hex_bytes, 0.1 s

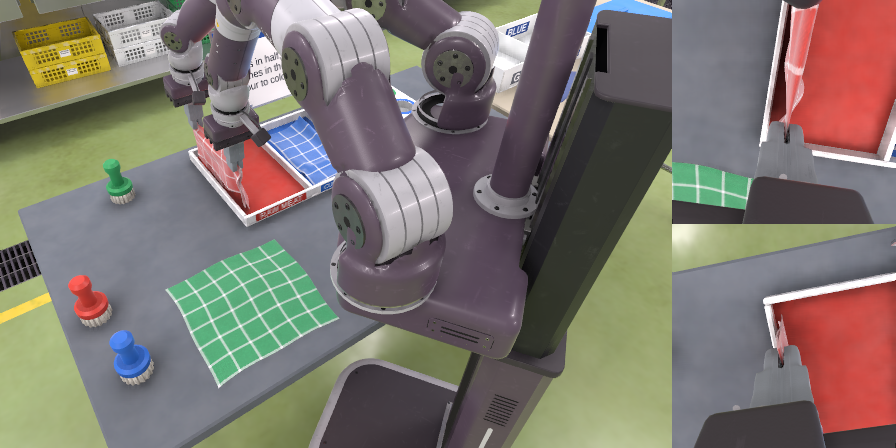R -317 628 976, -10 99 14, 81 0 58, 3. L -204 626 821, -10 99 14, 82 0 58, 2. Base. Camera 758, 0 70 72, 100 -1 0

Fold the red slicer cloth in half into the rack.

7F481F81F800800800F4C7FB818821819804805F5B800800800
